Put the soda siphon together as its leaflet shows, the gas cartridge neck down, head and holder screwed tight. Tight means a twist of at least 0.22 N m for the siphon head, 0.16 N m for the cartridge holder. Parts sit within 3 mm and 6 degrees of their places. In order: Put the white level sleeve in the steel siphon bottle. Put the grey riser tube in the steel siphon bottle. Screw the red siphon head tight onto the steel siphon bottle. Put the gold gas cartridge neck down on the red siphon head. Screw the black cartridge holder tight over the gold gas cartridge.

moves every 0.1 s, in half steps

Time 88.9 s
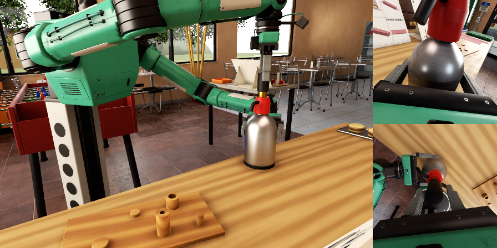C517 R557524433500600500496500400048e473480391 L555566429460513409408500540099e520554553

R497498497500424500500
hold
hold
R497500500500500500500
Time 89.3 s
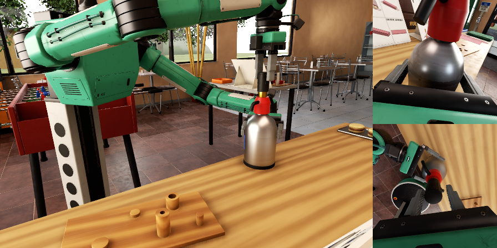C517 R557524432499600499529500404048e473481391 L555566429460513409408500540099e520554553

hold
hold
R497498500500500500460
R497498500500500500460
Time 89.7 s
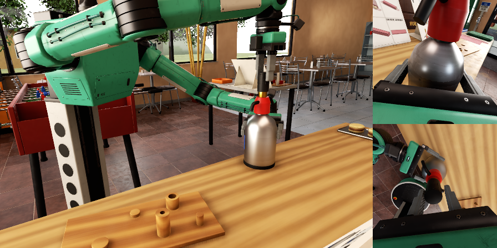C517 R556524433499600500530500404033e473481391 L555566428460514409408500540099e520554553

R497498500500500500460
hold
R499498499500510500500
R497498497500550500500
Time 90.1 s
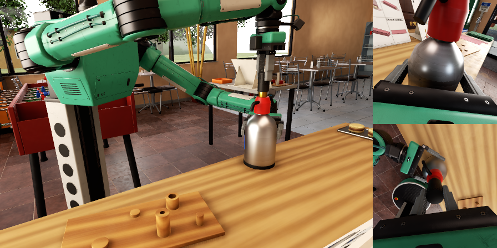C517 R556524433499600500524500403032e473481391 L555566429460513409408500540099e520554553

R497498497500596500500
R496498499500620500500e500490503
R496498499500626500500
R497498500500626500500
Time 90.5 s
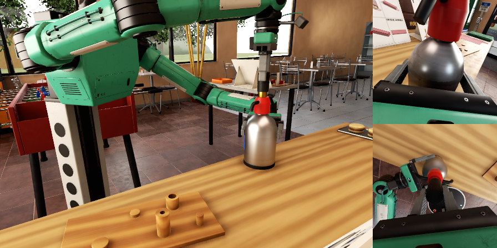C517 R556524433499600500444500417032e473479391 L555566429460513409408500540099e520554553

R497498500500626500500
R497498500500626500500
R497498500500626500500
R497498500500624500500
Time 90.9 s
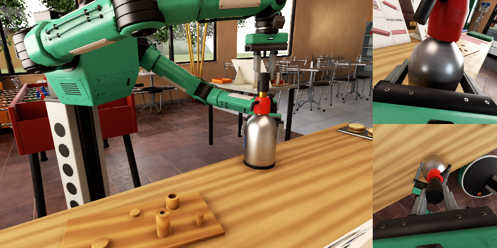C517 R556525433500600501400500493032e473478391 L555566429460513409408500540099e520554553

R499498501500624500500
R499498501500626500500
R499498501500624500500
R500498503500626500500
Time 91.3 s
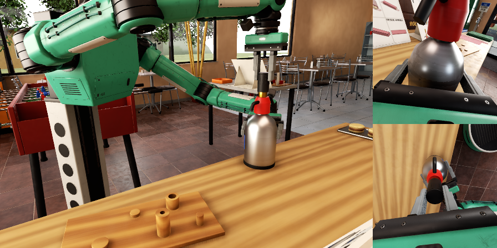C517 R556525433500600500432500573032e472476391 L555566429460513409409500540099e520554553

R500498503500624500500e501486510
R500498503500626500500
R500498500501626499500
R500498500501624499500
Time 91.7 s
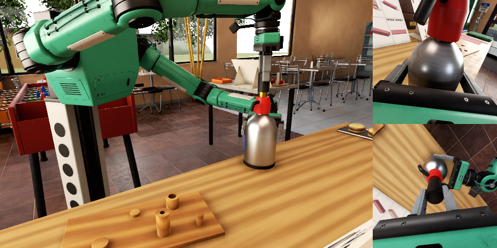C517 R557525433501600500516500599032e472473392 L555566429460513409409500540099e520554553

R500498500501624499500
R500498500501624499500
R501498499501624499500
R501498499501624499500
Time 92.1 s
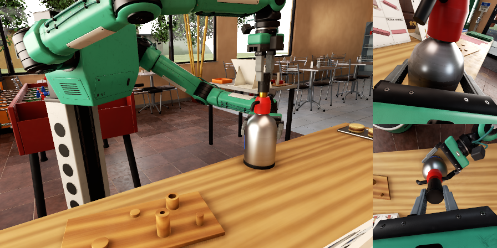C517 R557525433500600499586500550032e472471392 L555566429460514409409499540099e520554553

R501498499501624499500
R500498500501626499500
R499498499501624499500e501486510
R499498499500626500500
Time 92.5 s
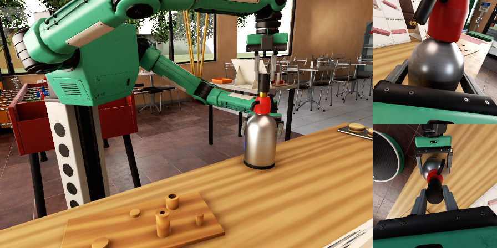C517 R557525433500600499593500463032e471468394 L555566429460514409409500540099e520554553

R499498499499616499500
R499498499499574499500
R499496496500528500500
R499496496500506500500
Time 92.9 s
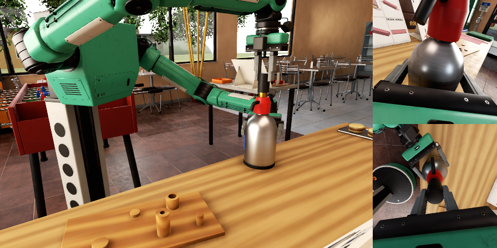C517 R557525433499600499568500427032e471466395 L555566429460514409408500540099e520554553

hold
hold
R499496499500454500516
R499496499499410499500
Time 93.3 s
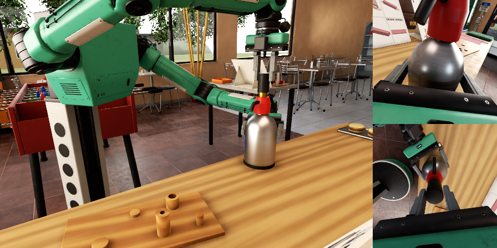C517 R557525433500600499581500442047e471466395 L555566429460513409408500540099e520554553

R497498497499388499500
R497500497500386500500
R499500499500386500500
R497498500500388500500
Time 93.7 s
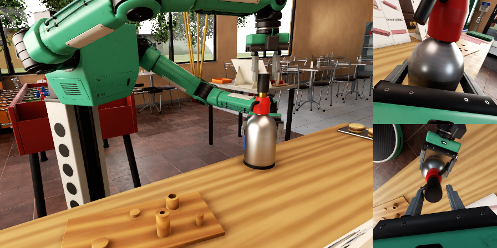C517 R557525432501600499598500519048e471470393 L555566429460513409408500540099e520554553

R497498500500388500500
R497498500500388500500
R497500500499386499500
R497498500500390497500
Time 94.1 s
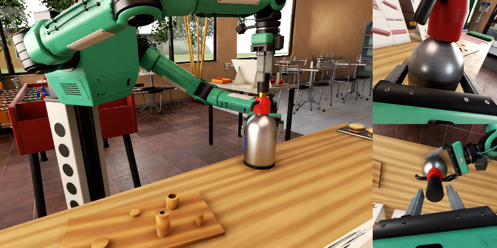C517 R557525433501600499554500584048e472472392 L555566429460513409408500540099e520554553

R497498500501388499500
R497498500500394500500
R497500500500432500500e506504506
R497498500500474500500
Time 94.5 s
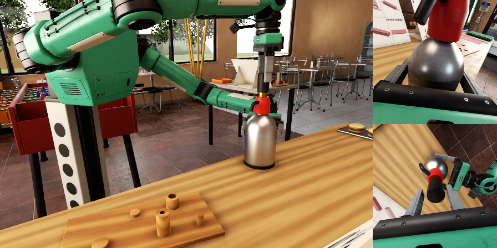C517 R557525433501600500497500600048e472474391 L555566429460513409408500540099e520554553

hold
hold
R497498500500500500460
R497498500500500500460
R497498500500500500460
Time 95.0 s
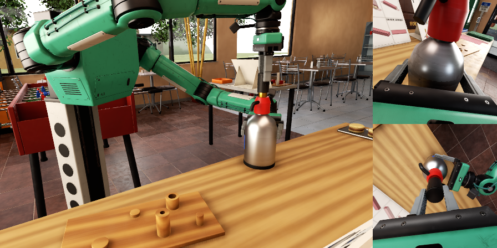C517 R557525433501600500497500600033e472474391 L555566429460513409408500540099e520554553

R497498497500500500490
R497498497500508500490
R497498497500542500490
R497500497500580500500
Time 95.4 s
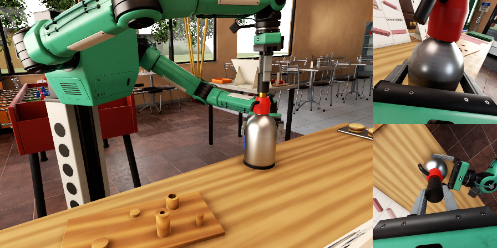C517 R557525433501600500508500600033e472473391 L555566429460513409408500540099e520554553

R497500497500600500500
R496500499500604500500
R496500499500604500500
R496500499500602500500
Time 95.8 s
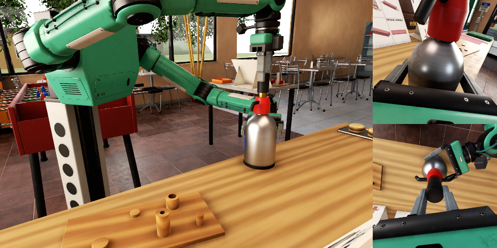C517 R556525433501600499573500569033e471471392 L555566429460513409408500540099e520554553

R496498499500588500500
R497498500500570500500
R497498500500552500500
R497498500500540500500
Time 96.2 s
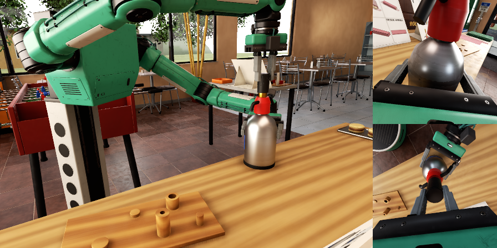C517 R556525433500600499597500523033e471470392 L555566429460513409409500540099e520554553

R497498500500522500500
hold
hold
R499498499500502500521
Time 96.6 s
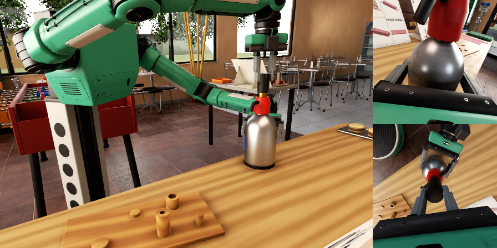C517 R556525433500600499599500514033e471470392 L555566429460513409409500540099e520554553

hold
hold
hold
hold
hold
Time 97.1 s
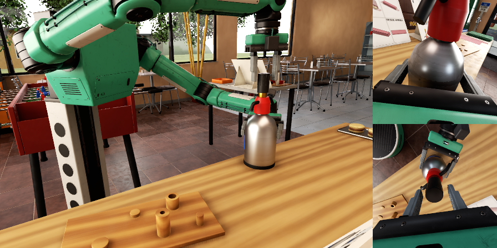C517 R556525432500600499599500513054e471470393 L555566429460513409409500540099e520554553

R496480501 L499498501501500499514
R496456501
R497434500
R497422500 L497496500500500500500
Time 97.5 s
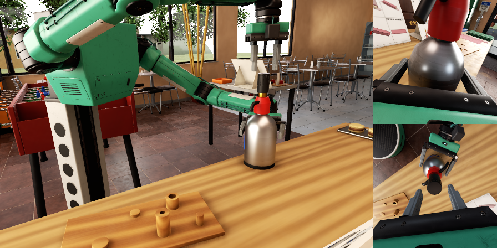C517 R556516433500600499599500513054e471466394 L555566429460514409409500540110e520554553

R497418500
R497424500 L500498503
R497440500 L507494521
R497460500 L517490543
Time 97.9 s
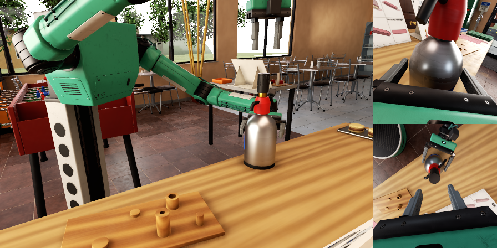C517 R556502433500600499599500513054e470460397 L556566432460514409408500540110e520554554

R497480500 L526484567
L532478581
L532466581
R496498499 L528456571
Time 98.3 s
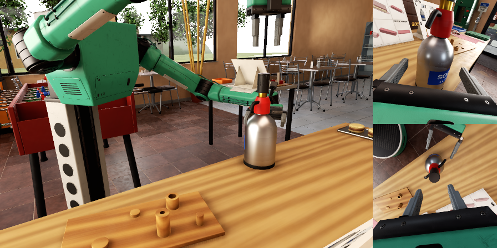C517 R557500433500600499599500514054e470459398 L563561447460514409408500540110e521551565

L519454551
L511464534
L504480516
hold
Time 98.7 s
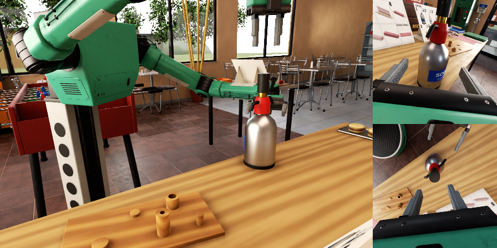C517 R556500433500600499599500513054e470459398 L566555454460514409409500540110e522548571

hold
hold
L497498500
hold
hold
L496498499
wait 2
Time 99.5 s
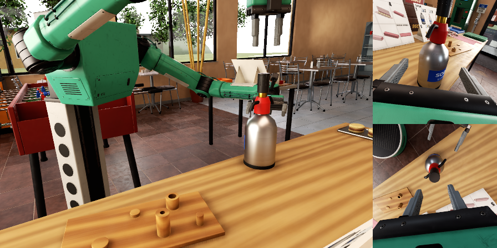C517 R556500433500600499599500513054e470459398 L566555454460514409409500540110e522548571

hold
hold
hold
hold
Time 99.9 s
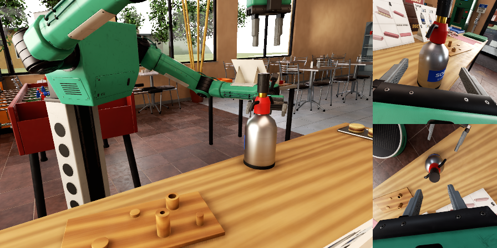C517 R556500433500600499599500513054e470459398 L566555454460514409409500540110e522548571

hold
hold
hold
hold
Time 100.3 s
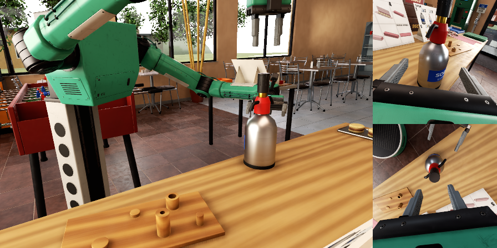C517 R556500433500600499599500513054e470459398 L566555454460514409409500540110e522548571

done
